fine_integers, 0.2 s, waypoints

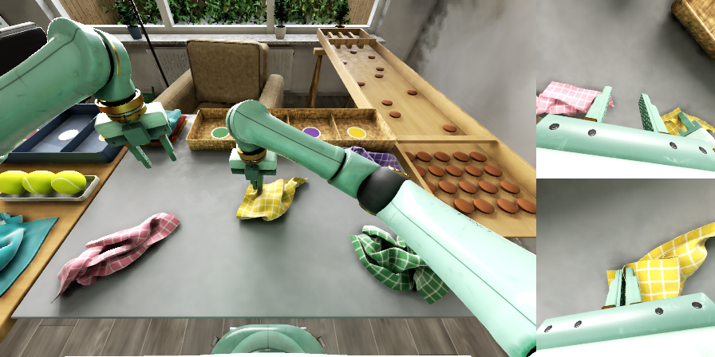R 523 30 787, -1 -5 -100, -9 -99 5, 4. L 518 258 901, 0 0 -100, 42 -91 0, 46. Base. Head 0 52. Camera 216 1 1206, 62 0 -78, 0 -100 0
52281,2981,78748,30909,-1403,-88,407,51793,25824,90061,30676,6742,-44,4586,0,0,0,-17,9007

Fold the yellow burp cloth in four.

50962,1738,83661,31058,-1484,28,0,51783,23018,89451,30706,6628,-39,4530,5,52,3,-34,9005
